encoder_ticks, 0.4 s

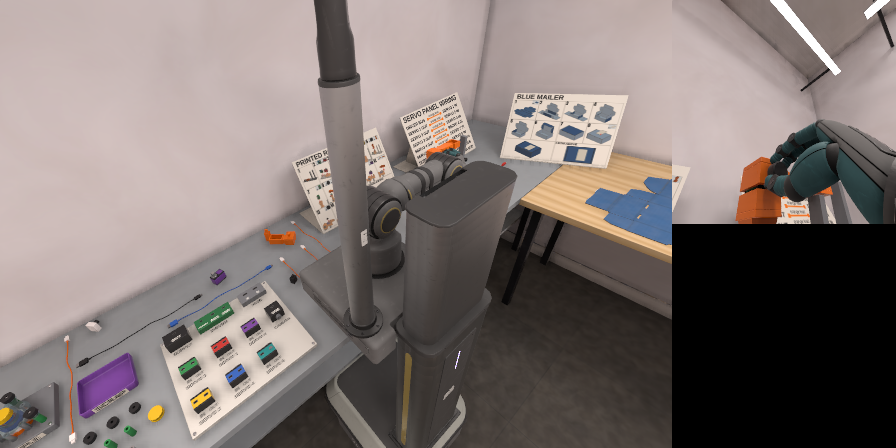R joints 89 83 -1 58 -54 -101 72, 252 -532 206, 100 -2 -3, 2 -50 87, 13, tips 12 24 104, 20 48 105, 5 52 105. Torso joints 585. Base. Camera -386 402 785, 66 -42 -62, -61 -78 -11
3062,2994,2038,2705,1433,902,2862,13,12,24,104,20,48,105,5,52,105,585,0,0,2048

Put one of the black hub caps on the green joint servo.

3057,2992,2040,2707,1435,907,2858,0,13,36,101,19,42,103,5,46,103,585,0,0,2048
